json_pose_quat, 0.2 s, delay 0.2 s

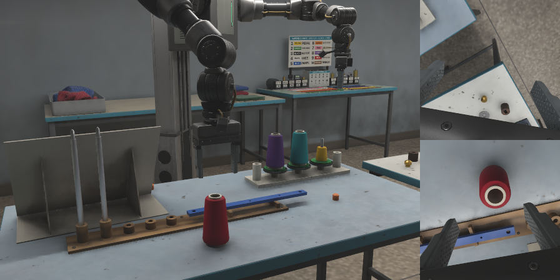R 330 -690 191, 0 1 -100, -75 -67 0, 82. L 572 263 324, 0 0 -100, 0 100 0, 110. Camera 649 -1589 485, -34 91 -22, 94 35 -2
{"right": {"position": [0.330, -0.690, 0.191], "rotation": [0.004, -0.912, 0.409, 0.003], "gripper": 0.082}, "left": {"position": [0.572, 0.263, 0.324], "rotation": [0.000, 0.000, 1.000, 0.000], "gripper": 0.110}}

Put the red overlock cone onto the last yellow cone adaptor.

{"right": {"position": [0.331, -0.703, 0.159], "rotation": [0.001, -0.910, 0.415, 0.001]}, "left": {"position": [0.573, 0.263, 0.323], "rotation": [0.000, -0.001, 1.000, 0.000]}}
